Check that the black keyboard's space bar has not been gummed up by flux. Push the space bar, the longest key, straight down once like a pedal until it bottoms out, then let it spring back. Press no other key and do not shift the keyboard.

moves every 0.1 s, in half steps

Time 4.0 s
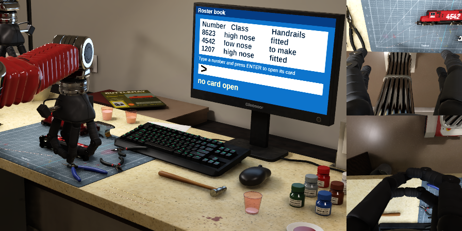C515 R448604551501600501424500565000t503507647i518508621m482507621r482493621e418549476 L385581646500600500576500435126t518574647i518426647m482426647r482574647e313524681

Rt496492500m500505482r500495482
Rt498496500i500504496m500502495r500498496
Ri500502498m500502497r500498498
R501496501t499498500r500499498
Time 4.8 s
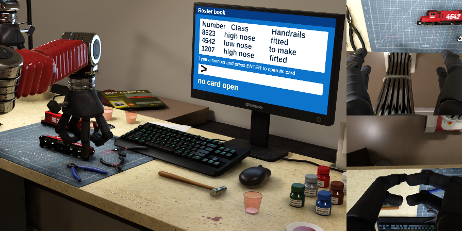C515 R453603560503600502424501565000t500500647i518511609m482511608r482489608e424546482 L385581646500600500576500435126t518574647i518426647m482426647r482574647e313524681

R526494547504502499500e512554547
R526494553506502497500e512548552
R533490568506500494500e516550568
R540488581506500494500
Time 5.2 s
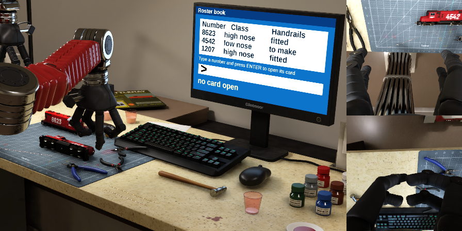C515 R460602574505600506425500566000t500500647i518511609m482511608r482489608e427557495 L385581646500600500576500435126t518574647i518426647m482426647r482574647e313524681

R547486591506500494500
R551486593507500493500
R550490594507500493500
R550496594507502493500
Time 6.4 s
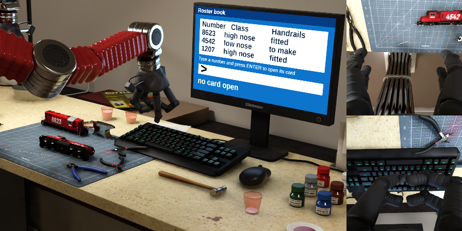C515 R492604633516597518425500566000t500500647i518511609m482511608r482489608e432556559 L386581646500600500576500435126t518574647i518426647m482426647r482574647e313524681

R514512520
hold
hold
hold
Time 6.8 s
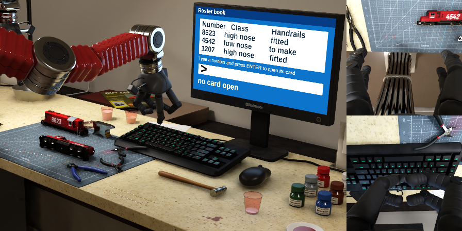C515 R493605634516597519425500567000t500500647i518511609m482511608r482489608e431555562 L386581646500600500576500435126t518574647i518426647m482426647r482574647e313524681

hold
hold
R500496497
hold
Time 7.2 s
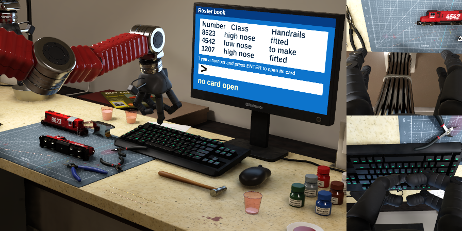C515 R493605634517597519425500567000t500500647i518511609m482511608r482489608e431555562 L386581646500600500576500435126t518574647i518426647m482426647r482574647e313524681

hold
hold
R500526497
R500554494
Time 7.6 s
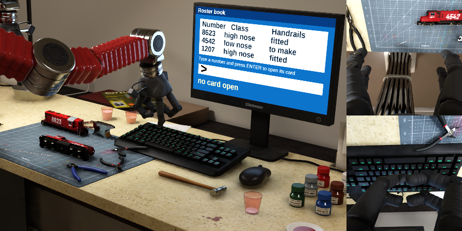C515 R494609634517597519425500567000t500500647i518511609m482511608r482489608e431556562 L386581646500600500576500435126t518574647i518426647m482426647r482574647e313524681

R497562494
R497554497
R497538500501500499500
R496526499
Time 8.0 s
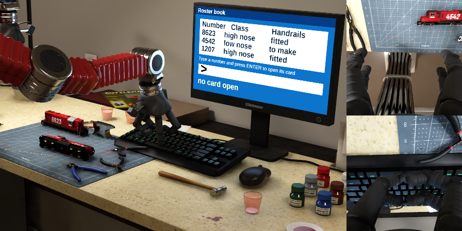C515 R493620634517597519425499567000t500500647i518511609m482511608r482489608e429560563 L386581646500600500576500435126t518574647i518426647m482426647r482574647e313524681

R497514497
R499508499
hold
hold
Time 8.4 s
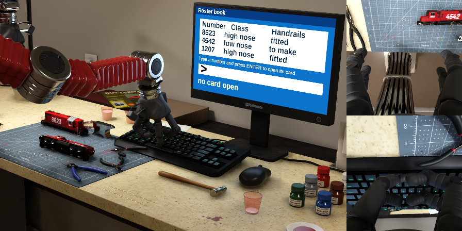C515 R493622633517597520426500567000t500501647i518511609m482511608r482489608e428561563 L385581646500600500576500435126t518574647i518426647m482426647r482574647e313524681

hold
R497486500
R496468501t501499500
R497442497
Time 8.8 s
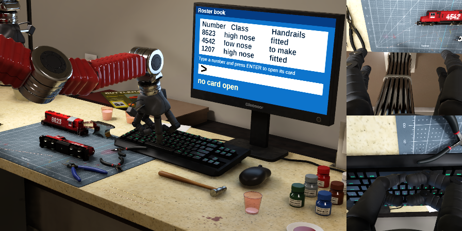C515 R493618634517597519425500567000t500500647i518511609m482511608r482489608e429560562 L386581646500600500576500435126t518574647i518426647m482426647r482574647e313525681

R496420493e510486487
R492408489e513486482
R488406481
R482418476t499500500
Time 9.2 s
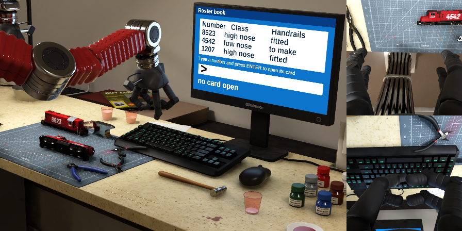C515 R491599631518596520426500567000t501500647i518511609m482511608r482489608e432557557 L386581646500600500576500435126t518574647i518426647m482426647r482574647e313524681

R479436476
R483466486
hold
R500498500
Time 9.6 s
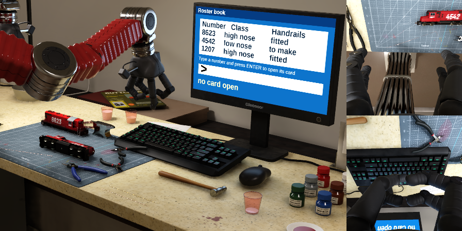C515 R488593628517597520426500567000t500500647i518511609m482511608r482489608e433557553 L386581646500600500576500435126t518574647i518426647m482426647r482574647e313524681

hold
hold
hold
R499496499
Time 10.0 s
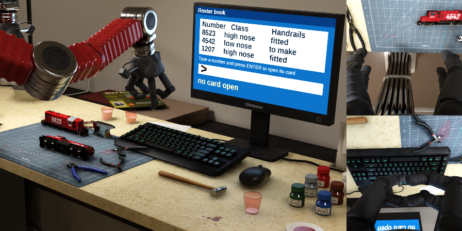C515 R488593628517597520426500567000t500500647i518511609m482511608r482489608e433556553 L386581646500600500576500435126t518574647i518426647m482426647r482574647e313524681

hold
hold
hold
R499496499t501497502i500501504m500501504r500499504
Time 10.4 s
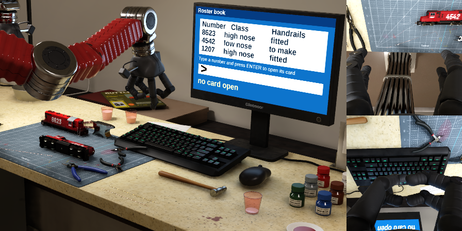C515 R488593628517597520426500567000t500500647i518511609m482511608r482489608e433556553 L386581646500600500576500435126t518574647i518426647m482426647r482574647e313524681

Rt505479506i500510520m500509521r500490521
Rt511454507i500533537m500533537r500466537
Rt513441500i500550533m500550533r500450533
Rt512449495i500552517m500552517r500448517
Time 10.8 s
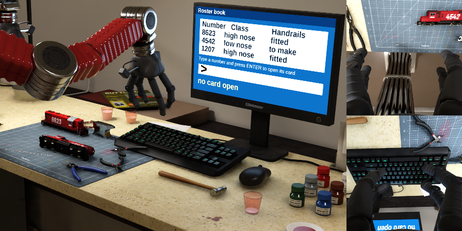C515 R488592628517597520426500567086t512448653i518550647m482550647r482450647e433556553 L386581646500600500576500435126t518574647i518426647m482426647r482574647e313524681

Rt507469493
Rt505486495i500516498m500516498r500484498
Rt503495498r500495499
hold
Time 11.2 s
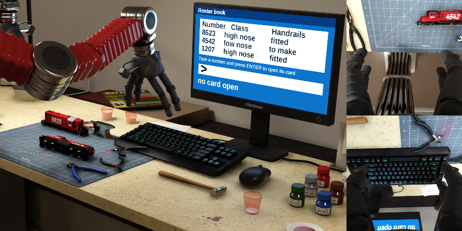C515 R488592628517597520426500567126t518426647i518573647m482574647r482426646e433556553 L386581646500600500576500435126t518574647i518426647m482426647r482574647e313524681

hold
hold
hold
hold
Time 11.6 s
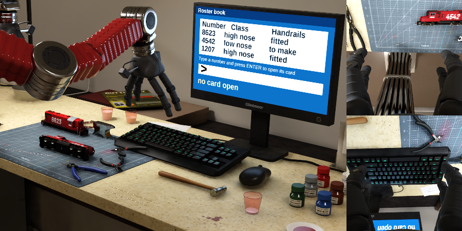C515 R488592628517597520426500567126t519426647i518574647m482574647r482426646e433556553 L386581646500600500576500435126t518574647i518426647m482426647r482574647e313524681

hold
hold
hold
hold
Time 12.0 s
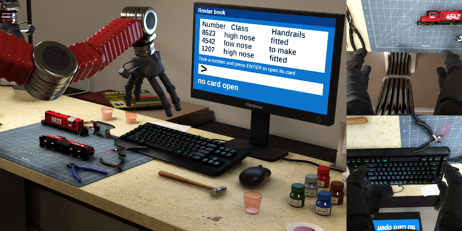C515 R488592628517597520426500567126t519426647i518574647m482574647r482426646e433556553 L386581646500600500576500435126t518574647i518426647m482426647r482574647e313524681

done
